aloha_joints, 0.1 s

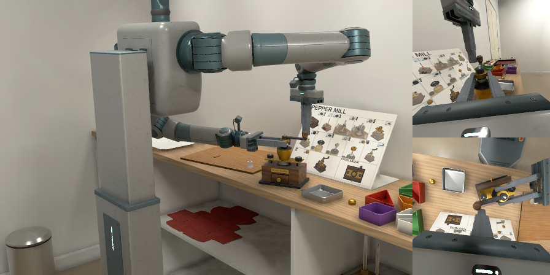R joints 92 39 -104 109 87 -77 -108, 569 -184 204, 0 0 -100, 2 100 0, 0. L joints 29 28 -72 106 102 3 114, 516 -128 162, 41 -91 0, -91 -41 0, 35. Torso joints 880. Base. Camera -842 -1400 607, 59 78 -22, 79 -61 -3
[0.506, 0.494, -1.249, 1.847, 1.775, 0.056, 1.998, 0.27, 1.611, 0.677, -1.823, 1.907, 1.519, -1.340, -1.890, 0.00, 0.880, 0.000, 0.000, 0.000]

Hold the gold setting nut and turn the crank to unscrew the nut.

[0.508, 0.496, -1.253, 1.849, 1.777, 0.062, 1.995, 0.16, 1.613, 0.755, -1.833, 2.042, 1.489, -1.348, -1.831, 0.00, 0.880, 0.000, 0.000, 0.000]
